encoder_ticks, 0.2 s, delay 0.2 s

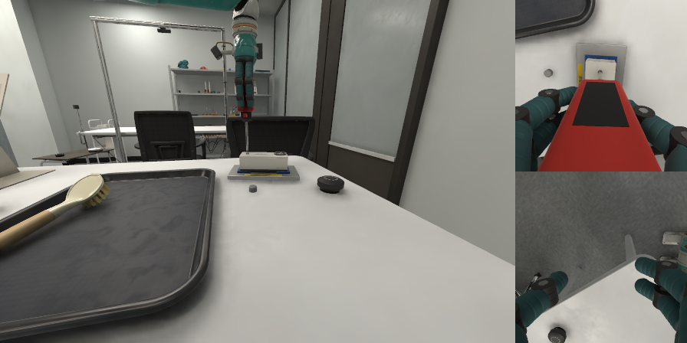R joints 92 95 -41 129 -79 93 61, 426 -278 926, 16 3 -99, -99 1 -16, 65, tips 0 -41 146, 12 41 147, -12 41 147. L joints 122 58 -73 56 -83 101 46, 652 261 948, -1 -2 -100, 94 34 -1, 35, tips 0 25 145, 12 -27 146, -12 -27 146. Torso joints 353. Base. Head 22 17. Camera 177 35 920, 88 36 -29, 38 -93 0
3089,3130,1587,3514,1155,3102,2740,65,0,-41,146,12,41,147,-12,41,147,3438,2705,1212,2687,1104,3199,2576,35,0,25,145,12,-27,146,-12,-27,146,353,0,0,2048,2302,2243

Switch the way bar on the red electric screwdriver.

3089,3131,1587,3514,1155,3102,2740,65,0,-42,146,12,41,147,-12,41,147,3439,2706,1212,2688,1104,3200,2578,20,0,-5,132,12,-2,138,-12,-3,138,353,0,0,2048,2304,2243
